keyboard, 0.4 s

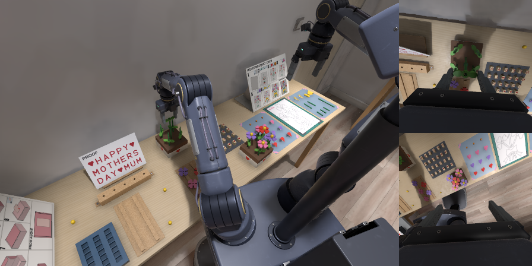R 419 402 710, 0 100 0, 95 0 30, 110. L -120 704 764, 0 100 -1, 78 0 63, 58. Base. Camera 924, 3 73 69, 100 -4 0

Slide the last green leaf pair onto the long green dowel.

L> f38 x4
